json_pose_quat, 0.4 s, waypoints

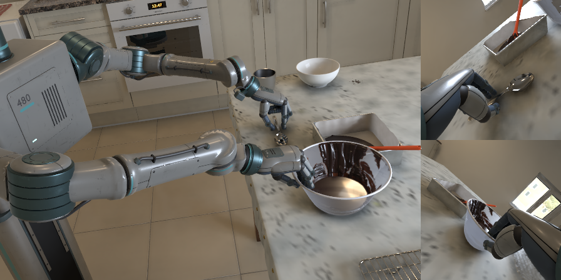R 645 164 85, 34 24 -91, 74 53 42, 0, tips 15 39 122, 21 52 120, 5 52 123, -12 56 119, -27 63 108. L 496 489 16, 11 -4 -99, -90 -43 -9, 18, tips 15 -31 122, 23 -64 123, 6 -64 123, -9 -32 79, -18 -32 70. Camera 835 -559 683, -41 74 -53, 90 41 -13
{"right": {"position": [0.645, 0.164, 0.085], "rotation": [0.099, 0.448, 0.868, 0.189], "gripper": 0.000, "thumb": [0.015, 0.039, 0.122], "index": [0.021, 0.052, 0.120], "middle": [0.005, 0.052, 0.123], "ring": [-0.012, 0.056, 0.119], "little": [-0.027, 0.063, 0.108]}, "left": {"position": [0.496, 0.489, 0.016], "rotation": [0.015, -0.843, 0.535, -0.058], "gripper": 0.018, "thumb": [0.015, -0.031, 0.122], "index": [0.023, -0.064, 0.123], "middle": [0.006, -0.064, 0.123], "ring": [-0.009, -0.032, 0.079], "little": [-0.018, -0.032, 0.070]}}

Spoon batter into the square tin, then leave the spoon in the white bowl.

{"right": {"rotation": [0.099, 0.449, 0.868, 0.189], "thumb": [0.016, 0.049, 0.118], "index": [0.021, 0.050, 0.119], "middle": [0.005, 0.046, 0.121], "ring": [-0.012, 0.054, 0.118]}, "left": {"position": [0.496, 0.488, 0.016], "gripper": 0.002, "thumb": [0.015, -0.039, 0.122], "index": [0.024, -0.055, 0.121], "middle": [0.006, -0.054, 0.123], "ring": [-0.009, -0.031, 0.078], "little": [-0.017, -0.032, 0.070]}}
